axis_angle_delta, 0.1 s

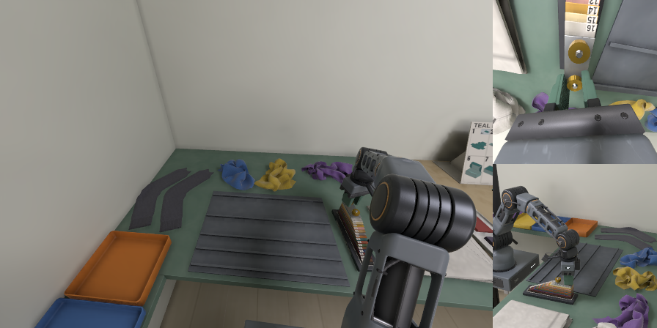R 544 -163 103, 0 0 -100, -36 93 0, 24. Base. Camera 26 176 628, 80 9 -59, 11 -99 0

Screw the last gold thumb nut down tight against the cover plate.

position: 0.0 0.1 0.1; rotation: 0.00 -0.02 -1.00 19.2; gripper: 1.8
